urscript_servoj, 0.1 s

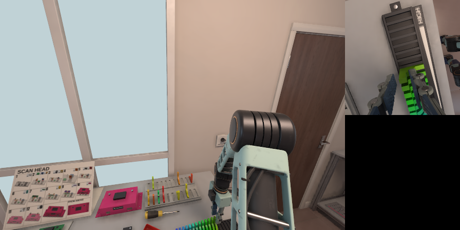R joints 31 27 4 122 -3 31 66, 390 -186 93, 1 0 -100, -100 1 -1, 27. Torso joints 453. Base. Camera 12 117 757, 94 -18 -28, -19 -98 0
servoj([0.5383, 0.4638, 0.0667, 2.1299, -0.0502, 0.5414, 1.1468])
rq_move(205)
set_torso([0.453])
set_base([0.000, 0.000, 0.0000])

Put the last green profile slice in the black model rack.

servoj([0.5135, 0.4171, 0.0688, 2.1082, -0.0428, 0.6101, 1.1663])
